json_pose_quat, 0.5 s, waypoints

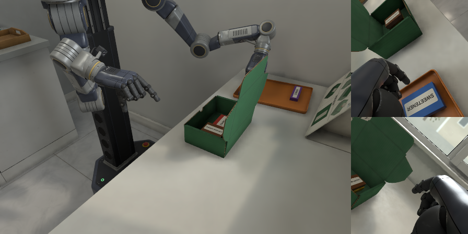R 396 -246 194, 40 15 -91, 85 31 42, 72, tips 15 -12 123, 15 106 123, 6 44 74, -10 40 66, -22 39 60. L 522 291 52, 0 0 -100, -12 99 0, 44, tips 15 -7 124, 15 -87 125, 6 -44 74, -10 -40 66, -21 -39 60. Base. Camera 853 -662 565, -51 64 -57, 80 60 -4
{"right": {"position": [0.396, -0.246, 0.194], "rotation": [0.125, 0.559, 0.800, 0.178], "gripper": 0.072, "thumb": [0.015, -0.012, 0.123], "index": [0.015, 0.106, 0.123], "middle": [0.006, 0.044, 0.074], "ring": [-0.010, 0.040, 0.066], "little": [-0.022, 0.039, 0.060]}, "left": {"position": [0.522, 0.291, 0.052], "rotation": [0.001, 0.059, -0.998, -0.001], "gripper": 0.044, "thumb": [0.015, -0.007, 0.124], "index": [0.015, -0.087, 0.125], "middle": [0.006, -0.044, 0.074], "ring": [-0.010, -0.040, 0.066], "little": [-0.021, -0.039, 0.060]}, "base": [0.000, 0.000, 0.000]}

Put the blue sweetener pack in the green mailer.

{"right": {"position": [0.396, -0.247, 0.194], "rotation": [0.123, 0.557, 0.802, 0.177], "gripper": 0.071, "ring": [-0.009, 0.040, 0.067], "little": [-0.021, 0.039, 0.060]}, "left": {"position": [0.520, 0.291, 0.018], "rotation": [0.002, 0.046, -0.999, -0.001], "gripper": 0.045, "thumb": [0.015, -0.005, 0.124], "index": [0.015, -0.088, 0.125], "middle": [0.006, -0.044, 0.075], "ring": [-0.009, -0.040, 0.066]}}
